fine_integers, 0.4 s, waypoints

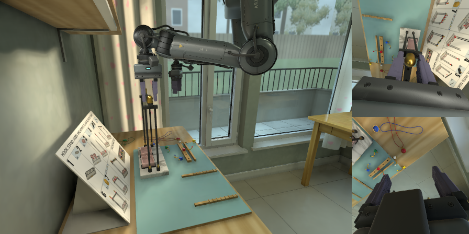R 343 -189 306, 0 0 -100, 0 -100 0, 94. L 344 245 344, 0 0 -100, 90 43 0, 31. Base. Camera 87 859 472, 24 -93 -30, -97 -24 -2
34275,-18903,30635,-31415,0,2,9400,34366,24460,34415,16792,26500,28,3077,0,0,0

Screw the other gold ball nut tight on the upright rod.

34301,-18873,30630,-31417,-1,1,9400,34364,24484,34417,10475,29572,43,1277,-8,11,-2
